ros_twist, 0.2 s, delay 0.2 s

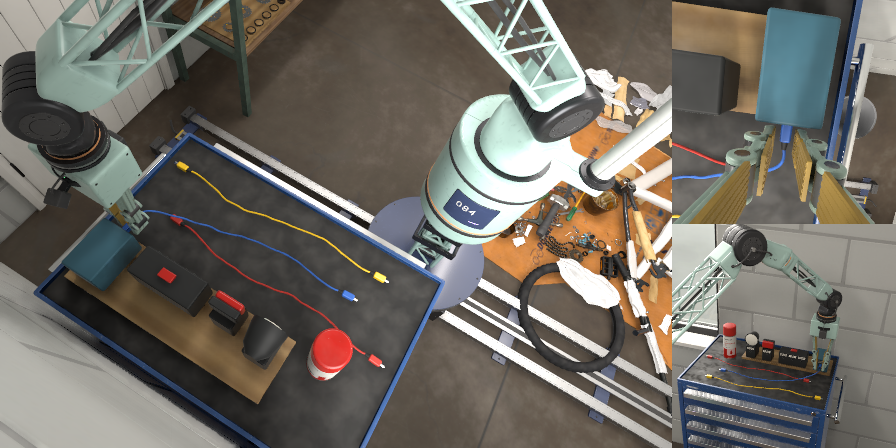R 669 -607 1029, 0 0 -100, -1 -100 0, 24. Camera 832 -154 1825, -42 -12 -90, -49 86 12

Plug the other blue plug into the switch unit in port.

twist: {linear: {x: -0.019, y: 0.002, z: 0.030}, angular: {x: 0.00, y: 0.00, z: 0.00}}
gripper: {position: 0.038}
